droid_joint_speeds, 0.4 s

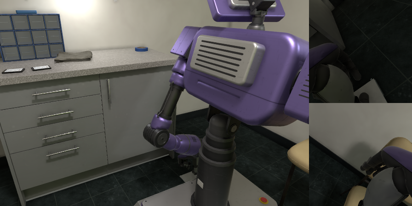R joints 88 6 -70 115 40 -117 86, 661 75 748, 0 0 -100, 100 0 0, 168, tips 26 -19 216, 37 182 218, 7 183 219, -22 184 213, -49 181 180. L joints -19 -5 8 98 -33 -62 96, 261 497 25, 0 -13 -99, 0 -99 13, 25, tips 29 -45 196, 29 -118 198, 11 -76 130, -17 -70 115, -37 -69 104. Torso joints 179. Camera -663 -636 1231, 43 82 -39, 89 -46 0

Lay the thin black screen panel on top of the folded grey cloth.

[0.00, 0.00, 0.00, 0.00, 0.00, 0.00, 0.00, 0.00, 0.000, 0.000, 0.000, 0.000, 0.000, 0.000, 0.000, 0.000, 0.000, 0.000, 0.000, 0.000, 0.000, 0.000, 0.000, 0.01, 0.07, -0.06, -0.05, 0.01, -0.01, 0.09, 0.85, 0.000, 0.000, 0.000, 0.000, 0.000, 0.000, 0.000, 0.000, 0.000, 0.000, 0.000, 0.000, 0.000, 0.000, 0.000, 0.000]
